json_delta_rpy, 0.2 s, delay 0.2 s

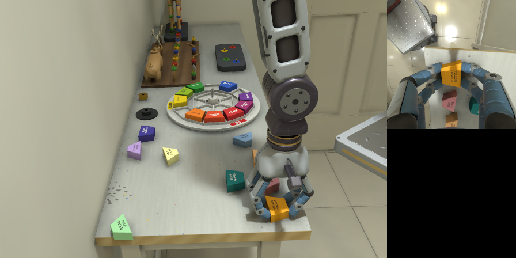R 384 264 21, 0 0 -100, 49 87 0, 34, tips 18 -25 146, 18 25 146, -18 24 146, -18 -25 146. Base. Camera 14 685 550, 71 -45 -54, -56 -83 -5

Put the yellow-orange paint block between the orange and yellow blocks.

{"arm": {"position": {"x": 3.2, "y": -0.8, "z": 19.8}, "grip": 0.15}}
